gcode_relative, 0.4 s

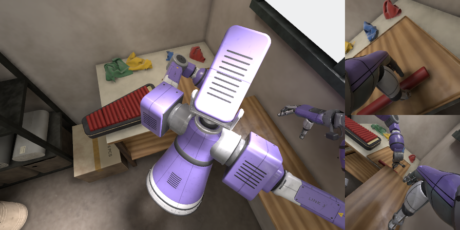R 331 -270 372, 0 0 -100, 47 88 0, 96, tips 15 -12 123, 21 106 124, 4 106 125, -13 107 122. L 487 134 29, -8 -12 -99, -56 -82 14, 24, tips 15 -19 124, 15 -73 126, 6 -44 74, -10 -41 66. Base. Camera -229 -63 1006, 41 30 -86, 60 -80 0

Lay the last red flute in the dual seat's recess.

T2 G91 G1 X-18.3 Y5.1 Z0.1 A0.2 B-0.3 C3.0 S23.5
